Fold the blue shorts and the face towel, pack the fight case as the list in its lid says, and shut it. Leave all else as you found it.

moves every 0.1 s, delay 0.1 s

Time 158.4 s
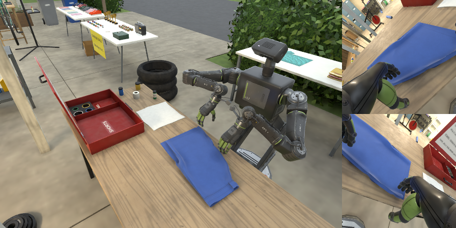C536 R555701517512599506411514457071t515504624i521589625m504590625r487589621l473590609e529656589 L575701463512599506590486542071t515496624i521411625m504410625r487410622l473410609e650686441

B496445497
B496440496
B496437496
B496435495
B495432495
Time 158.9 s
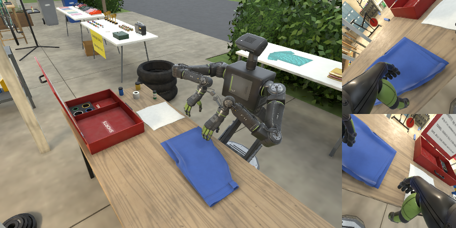C536 R536701545512599506410514459071t515504624i521589625m504590625r487589621l473590609e511656617 L555701491512599506590486541071t515496624i521411625m504410625r487410622l473410609e630686468

B495432496
B495432496
B496433496
B496436496
L500499500 B496440496
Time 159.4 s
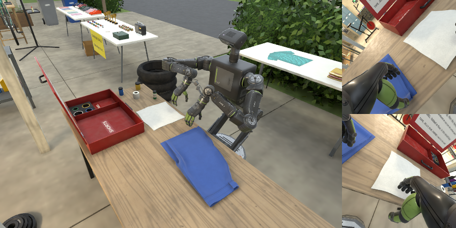C536 R515701578513599505409514460071t515504624i521589625m504590625r487589621l473590609e491656649 L533701523513599505591486540071t515496624i521411625m504410625r487410622l473410609e608686498

B496444496
B496449496
B497455497
B497462498
B498470498
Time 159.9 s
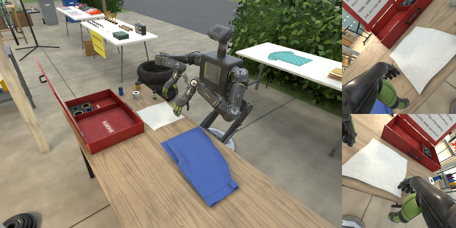C536 R500701601513599505409514461071t515504624i521589625m504590625r487589621l473590609e477656673 L517701546513599505591486539071t515496624i521411625m504410625r487410622l473410609e592686520

B499477498
B499486499
B499494500
hold
hold
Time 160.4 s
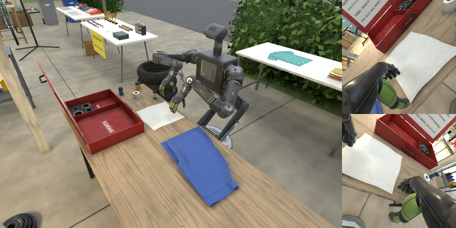C536 R497701607513599505409514461071t515504624i521589625m504590625r487589621l473590609e474656679 L514701552513599505591486538071t515496624i521411625m504410625r487410622l473410609e588686526

hold
hold
hold
hold
hold
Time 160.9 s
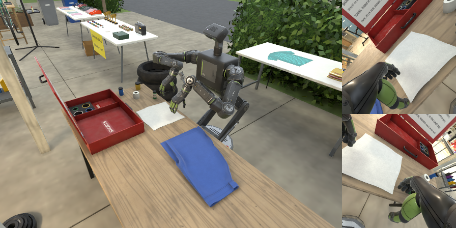C536 R497701607513599505409514461071t515504624i521589625m504590625r487589621l473590609e474656679 L514701552513599505591486538071t515496624i521411625m504410625r487410622l473410609e588686526

R498499498t500506500i500494500m500495500r500495500l500497500 L500499499t500494500i500505500m500505500r500504500l500503500
R493499495500499501500t500511500m500489500r500490500l500496500 L498499497500499501500i500511500m500511500r500511500l500504500
R488499491499497501500t500506500i500494500r500495500l500497500 L495499495499497501500t500494500l500504500
R485500487499497501500t500505500i500494500m500495500r500495500 L493500494499496501500t500495500i500505500m500505500r500505500l499500499
R481500485499496502500t500499500i500499500m500501500r500497500l499500498 L491500493499496502500t500495500i500502500m500502500r500502500l499498499
R479501483499495502500t500511499i500494500m500498500l499498498 L490501492499496502500t500495500l499497498
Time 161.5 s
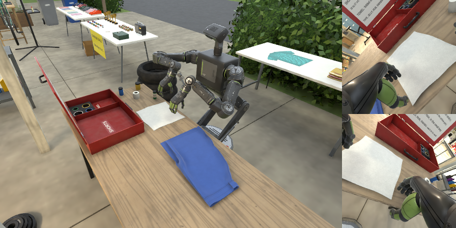C536 R491701602511599505410512458053t515512624i521581625m504580625r487582622l474583611e474657679 L511701549511599505590488542053t515489624i521421625m504421625r487420622l474418611e587686526

R478502482499496502500t500503500i500498500m500498500l499503498 L490502491499496502500i500503500m500502500l499501498
R478503483499496503500t500513499i500492500m500496500l499499499 L489503491499495502500t501488499i500508499m500504499l499501498
R479503484498496503500t500497500i500500501m500499500 L489503492499495503500t500495500i500503500m500501500
R480503485498495502500i500501500l500497500e500499498 L489503492499495503500t500501500i500498500m500499500
R481504485498495502500m500501500e500499497 L490504492498495502500
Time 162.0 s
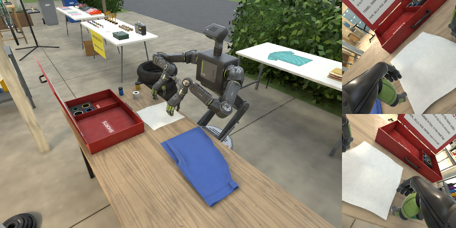C536 R479703592507600504414508450042t515520624i521576626m504577625r487579622l472581609e474658677 L505703544507600504586492550039t515479624i521426625m504423625r487421622l473419609e585687528

R481505486498496503500e501503494 L490505492498496502500
R482508487499496503500 L489509492499496503500
R483510487498496503500 L489512493499496503500
R487515489498497502500 L491515495498497502500
R490515491498498502500 L493513496498497502500
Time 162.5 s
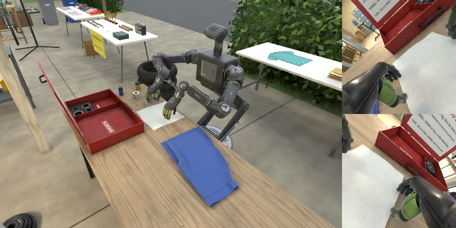C536 R468708585502600502418503443048t515515624i521578625m504578625r487579622l472581609e474661674 L498708540503600502582497557047t515484624i521422625m504422625r487421622l473419609e583689529

R493512494499498502500 L495511497
R495507497 L497507498499499501500
R498503499 L499503499
R500500500499500500500
hold
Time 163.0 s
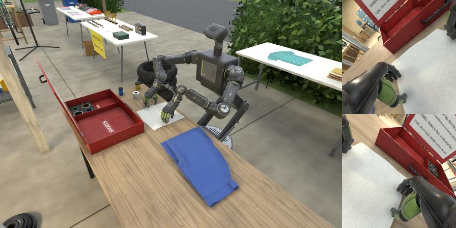C536 R465713582501600501419501441048t515515624i521578625m504578625r487579622l472581609e475663673 L496713538501600500581499559047t515484624i521422625m504422625r487421622l473419609e583691530

hold
R501499501 L500500501
R501503501499500501500 L500503500500500501500
R502507502499500502500 L500507500499500502500
R502508502 L500508499
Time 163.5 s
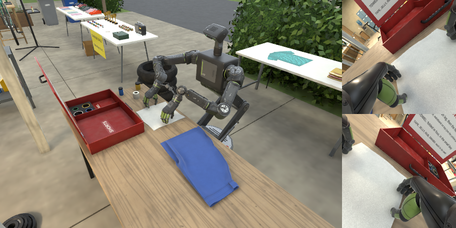C536 R465715582500600500419499441048t515515624i521578625m504578625r487579622l472581609e475664674 L496715538500600500581500559047t515484624i521422625m504422625r487421622l473419609e584692530

R502507501 L500507500
R501505500 L501505500
R501503500 L501504500
R501502500 L501503500
R501502500 L501504501
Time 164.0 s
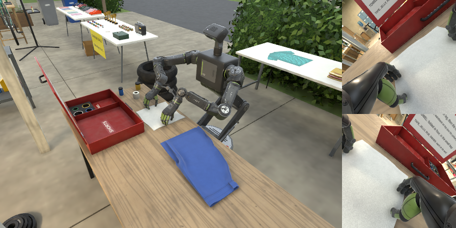C536 R465717582499600499419499441048t515515624i521578625m504578625r487579622l472581609e475666674 L495717538499600499581501559047t515484624i521422625m504422625r487421622l473419609e585693531

R501503500t500500501
Lt500501501m500500501
Rt500501501
Rm500501501
Li500499500
L501503500
Rt501500500 Lt501501500
Ri499500501
hold
Li500499501
Rt502501500 Lm501499500
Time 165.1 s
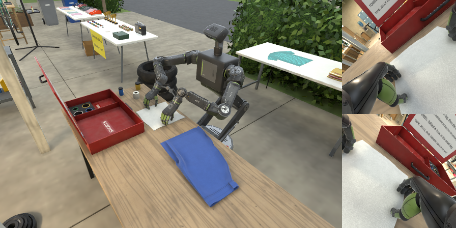C536 R465717582499600499419499441048t514515625i520578626m504578626r487579622l472581609e475666674 L495717538499600499581501559047t515485625i521422625m504422625r487421622l473419609e585693531

R500502501501500499500
Rt501502500i501497500m501500500r500495500l500495500 Lt500499500i500501500m501500500r500505500l500505500
Rt501509499i500493499m500497499r500492500l500492500 Lt501490499i500506499m500503500r500507500l500507500
Rt501517497i500489498m500495499 Lt501481497i500510498m499506499
R501503501t501521496i500488498m500494499r500495500l500496500 Lt502476495i500513498m499507499r500504500l500504500
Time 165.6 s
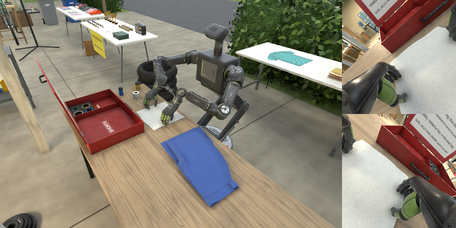C536 R465717582500600500419500441037t515522624i521572625m504576625r487572622l472574609e475666673 L495717538499600499581501559037t515478624i521427625m504424625r487427622l473425609e585693531

Ri500491498m500494499r500496500l500497500 L502503501i500511498m500507499r500504500l500504500
Rt500506499m500496500r500495500l500495500 L502503501t500493499m500505500r500506500l500506500
Rt500499501i500497500m500497501r500495500l500494500 Lt499502501i500503500r500506500l500506500
Rt500495502i500499501r500496500 Lt499506503i500500501m500502501r500505500l500505500
R501502501t499495502r500497500l500497500 Lt499507502r500504500l500504500
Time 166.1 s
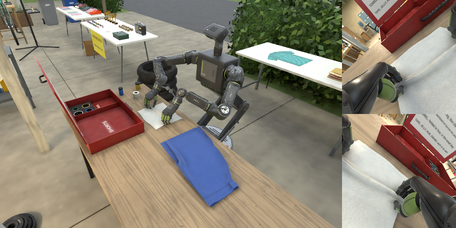C536 R465717582500600500419500441019t516533622i521565624m504569624r487566622l472567609e475666673 L495718538499600499581502559015t516464622i521436624m504432624r487434622l472432609e585693531

R501503501t499495501m500499500r500497500l500497500 L502503501t499506502i500499501m500501501r500503500l500503500
Rm500499500 L501504501r500503500
Rt500496501i500502500r500501500l500501500 Lt500505502i500498501m500500501r500499500l500499500
Rt500494502i500505501m500502501r500506500l500506500 Lt500508502i500494501m500497501r500494500l500494500
Rt500492502i500507501m500503501r500509500l500509500 L502504501t500510501i500492501m500495501r500491500l500491500
Rt500492501m500504501 Lt500510501i500492501r500492500l500492500
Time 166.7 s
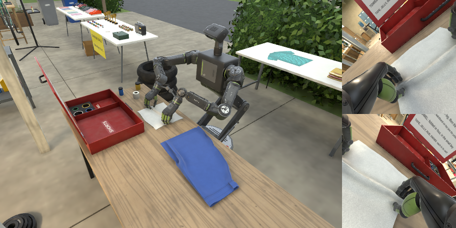C536 R465717582500600500419500441024t515529624i521567625m504569625r487567622l472568609e475666673 L495717538498600499581502559021t515470624i521434625m504433625r487434622l472432609e585693531

Rt500491501i501506501 L501503500t500510501i500493501m500495501
Ri501505500 L501503500t500508501m500496501
R501503501t500493501m500503501 Lt500507501i500495500m500496501
Rt500498500i500501500m500501500r500496500l501496500 Lt500501500i500499500m500498500r500504500l500504500
Rt500506499i500495500m500499500r500493500l501494500 Lt500498500i500501500m500499500r500506500l500505500
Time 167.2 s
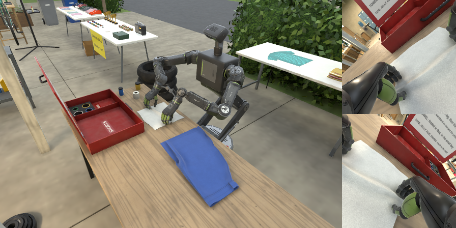C536 R465717582500600500419500441034t515523624i521573625m504571625r487572622l472574609e475666673 L495717538499600499581502559036t515478624i521427625m504428625r487428622l472426609e585693531

Rt501514497i499491499m500497499 Lt501489498i500507499m500503499l500506500
Rt502523494i499487497m500494499l500497500 Lt502480495i500511498m500505499
Rt502522493i499488496m500494498 Lt502474492i500514496m500507498
Rt501515495i500491498m500494499r500498500l500498500 Li500511497m500506499r500502500l500501500
R501501502i500494499m500496500r500497500l500497500 Lt501489496i500508498m500505499r500503500l500503500
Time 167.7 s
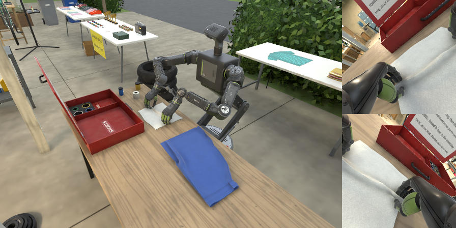C536 R465717582500600500419500441007t517542620i520561623m504566624r487565622l473568609e475666673 L495718538499600499581501559012t517461620i521437624m504432624r487434622l472432609e585693531

R501501502i500494499l500497500 L502502501t501492498i500507499m500504500r500503500
R501502501t500504499i500494499m500498500r500497500l500496500 L502503501i500508499r500503500l500503500
Rt500500501i500497500m500499501 Lt500495499i500507499m500502501r500503500l500503500
R501503501t499497502i500498500m500500501r500498500 Lt500499500i500505499r500504500l500504500
Rt499495502i500499500r500498500l500498500 L501504501t499502501i500504500m500501501
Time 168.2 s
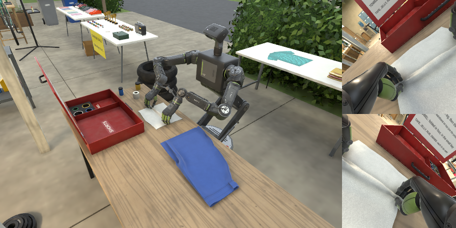C536 R465717582500600500419500441004t516543620i521560624m504562624r487561622l473563609e475666673 L495718538498600499581502559004t517457620i521439624m504437623r487438622l472436609e585693531

Rt499495502r500498500l500498500 Lt499503502i500503500
Rt499495502i500501501m500501501r500499500l500499500 Lt499504502i500501500m500500501r500500499l501500500
Rt499492503i500504502m500502502r500502500l500502500 Lt499509503i500497501m500497502r500498500l501498500
Rt500501500i500500501m500500501r500499500l500500501 Lt499501501i500501500m500499501r500501500l500501500
Rt501511496i500495498m500498499l500499500 Lt500494498i500504499m500501500l500502500
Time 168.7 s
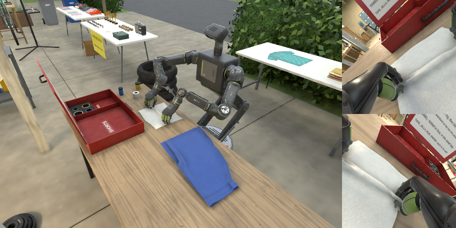C536 R465717582500600500419500441010t515536623i521560625m504562625r487560622l472562609e475666673 L495717538498600499581502559010t516463623i521439625m504438624r487439622l473438609e585693531

Rt502515495i500493498m500496499 L501504501t501491497i500506498m500502499r500503500
R501503501i500493498l500498499 Lt501490496i499506498m500503499l500502500
Rt502515494i500492497m500496499l500499500 Lt502484494i499510497m500504499
Rt502516493i500490497m500496499r500499500l500499500 Lt502483493i499510497m500504499
L502503501
Rt502516493l500499500 Lt502483492i500511496m500504499r500501500l500501500
R501503501i499489496m500496499r500499500l500499500 Li500512496
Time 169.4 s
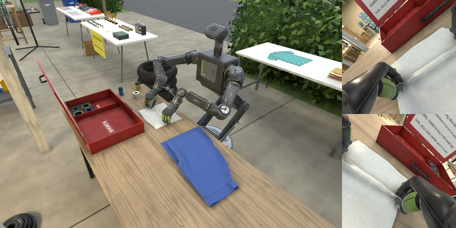C536 R465717582500600500419500441001t516543622i521559624m504559624r487557622l472558609e475666673 L495718538498600499581502559002t516458622i521441624m504441624r487443622l472442609e585693531

Rr500498500l500498500 Lm500504499
Rt502517493 L502504501r500501500
Rm500496499 Lm500504499l500501500
hold
Ri500488496
Rt502517492m500495498r500499500 Lt502483493
Lr500501500
Rl500499500 Lm500504499
Lt502482492i499513496m500505499
R501503501 L502503501l500501500
R501500501 L502501501r500501500
R501497501 L502498501i499514495m500505498
R501491501 L501492501l500501500
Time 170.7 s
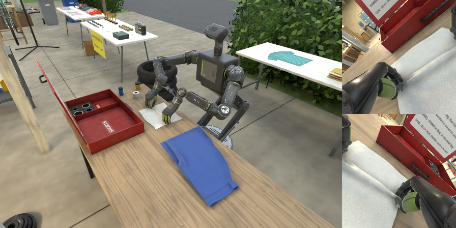C536 R465717582500600500419500441000t516543622i521559625m504558624r487555621l472556609e475666673 L495717538499600499581502559001t516458622i521441625m504442624r487445622l472443609e585693531

R501484501 L501485501t502481491r500501500
R501479501 L501479501
R500477501i499487496 L501476501
R500476501 L501476501
R499476500t502518492 L500476500
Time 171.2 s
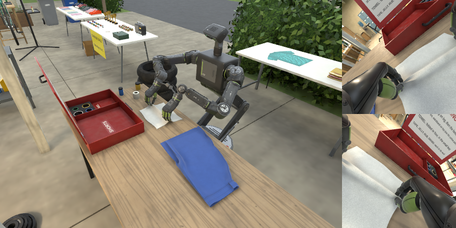C536 R465708582500600500419500441000t516543622i521559625m504558624r487555621l472556609e474661674 L495708538499600499581501559001t516458622i521441625m504442624r487446622l472444609e582689530

R498476498i499487495m501495499r500499500 L498476499m501505498
R496475496l500499500 L497476497
R495477496e500487494 L496477496
R493478495500500501500t502519492m500495498r500499500e501487495 L495477496e495492500
R492481494499500501500i499486495e501490494 L493480495e491486500
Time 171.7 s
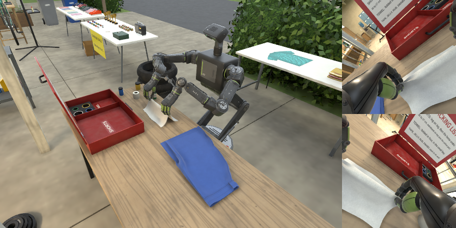C536 R463696581500600500419500441000t516543622i521558625m504557624r487554621l472556609e475655671 L494696536499600499581501559001t516458622i521441625m504442624r487446622l472444609e577682530

R492484493499500501500t502519491 L492484494
R488484492499500502500t502519491m500494498l500499500 L490485492499500501500
R486487491499500502500 L488487491499500502500
R487490490r500499500 L487490491
R488493491499500501500t502520491 L488492491499500501500
